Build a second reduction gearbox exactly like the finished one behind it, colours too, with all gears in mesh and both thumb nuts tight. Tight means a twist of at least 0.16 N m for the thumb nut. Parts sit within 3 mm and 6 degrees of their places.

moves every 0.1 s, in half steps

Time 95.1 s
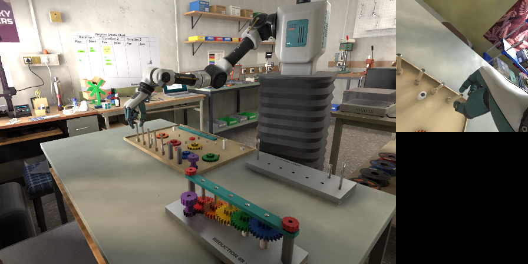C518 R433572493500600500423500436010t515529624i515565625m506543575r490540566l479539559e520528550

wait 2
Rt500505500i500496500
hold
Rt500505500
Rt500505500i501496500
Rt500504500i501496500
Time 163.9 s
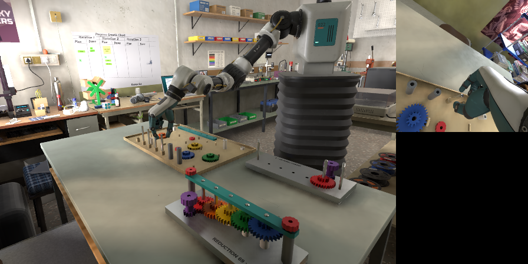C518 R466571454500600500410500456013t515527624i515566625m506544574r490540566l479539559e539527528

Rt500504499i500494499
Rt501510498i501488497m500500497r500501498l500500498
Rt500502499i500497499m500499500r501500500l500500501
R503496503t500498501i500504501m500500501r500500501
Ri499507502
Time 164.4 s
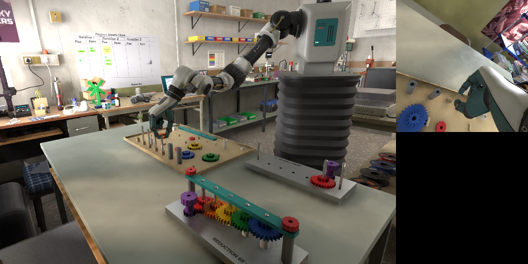C518 R466571455500600500410500456007t515531624i516562625m506544574r490540566l478539560e539527529

hold
R503496503
hold
hold
hold
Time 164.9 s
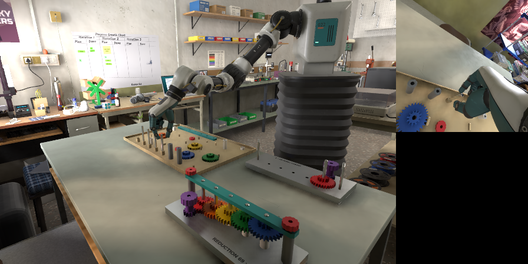C518 R466571455500600500410500456010t515529625i515564625m506544574r490540566l478539560e539528529

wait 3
R498496501
hold
hold
R501496502
hold
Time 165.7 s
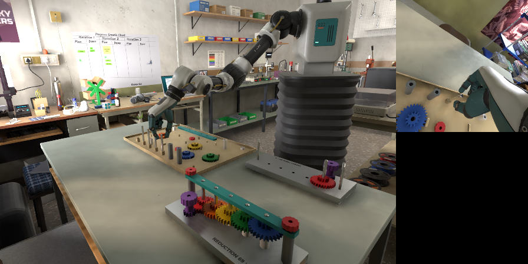C518 R465571455500600500410500456010t515529625i515564625m506544574r490540566l478539560e539527528

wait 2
Rt500506500i500495500
hold
Rt500506500i501495500
Rt500505500i501494500
Rt500505500
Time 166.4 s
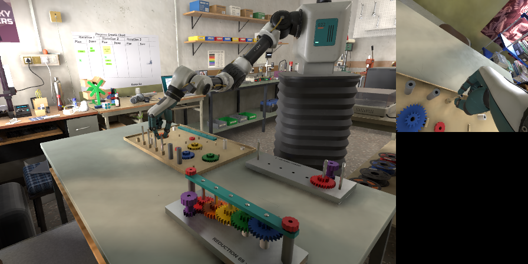C518 R465571455500600500410500456000t515536625i516558626m506544574r490540566l478539560e539527528

Rt500505500i501494500
Rt500504498i500495498
Rt501510496i502489496m500500497r500500498l501500498
Rt502517493i503484493r500500497l501500497
Rt502518493i503484493m500500497
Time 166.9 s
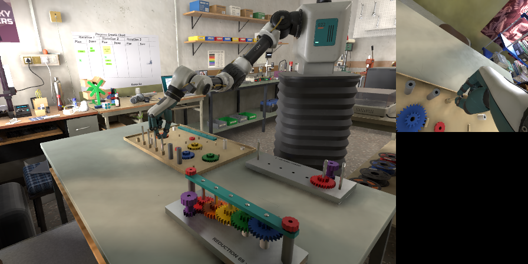C518 R465571455500600500410500456000t515538624i517555626m506544572r490540565l479539558e539527528

Ri502483493m500500497r500500497l501500497
Rt501512496i500489496m500500497r500500497
Rt502508498i501493498m500500497l501500498
Rm500500497r500500497l500500498
Rm500500497l500500498
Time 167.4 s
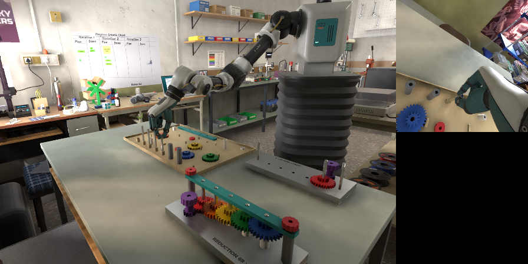C518 R465571455500600500410500456000t515538624i516556626m506544568r490540561l479539555e539527528

Rt501508498m500500497r500501497l500500498
hold
Rm500501498l500501499
hold
Rr500501499l500501499
hold
R503494501
R503490501r500502499l500501500
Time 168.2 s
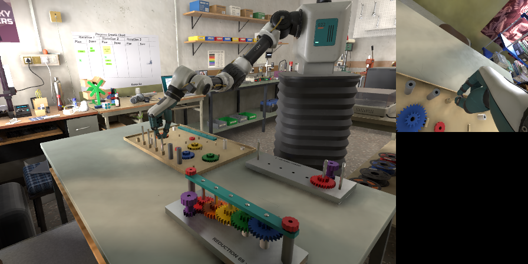C518 R465571455500600500410500456000t516538625i517556626m506545564r490541557l478541552e539527528

R503486501
R503478501
R503474503
R503474503
R501478502
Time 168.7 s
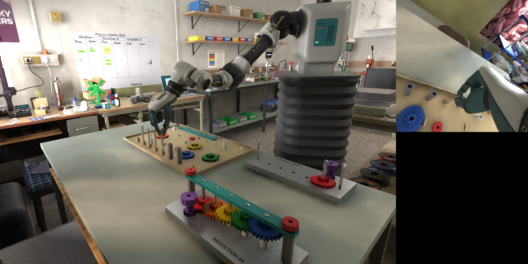C518 R465567455500600500410500456000t516538625i517556626m506545564r490543556l478541552e538526529

R500480500
R501480502
R501472502
R503456501
R505438502
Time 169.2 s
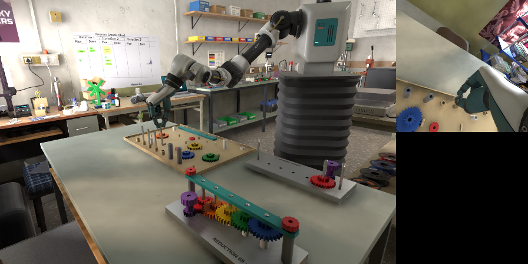C518 R465560455500600500410500456000t516538625i517556626m506545564r490543557l478541552e536524529

R509426501
R520422492
R534426482
R555452471500494500500
R574480463499490498500
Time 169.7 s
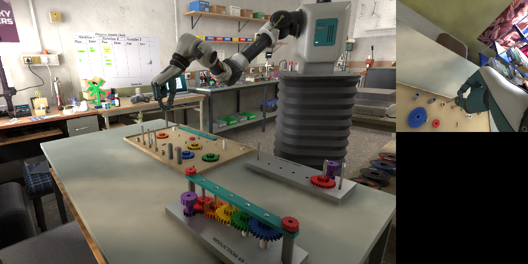C518 R473545450500600500411499454000t516538625i517556626m506545564r490543557l478541552e535522528

R583498459499488498500
R580500463500488500500
R577498462500488500500
R576494460500488500500
R576496460500488500500
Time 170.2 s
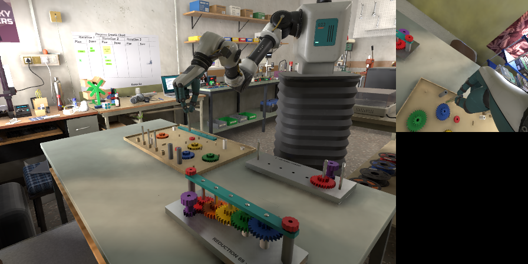C518 R493545440500600499416500445000t516538625i517556626m506545564r490543557l478541552e545529520

R577498462502488499500
R577498462500486500500
R581494460500486500500
R582494462500488500500
R582494462500488500500
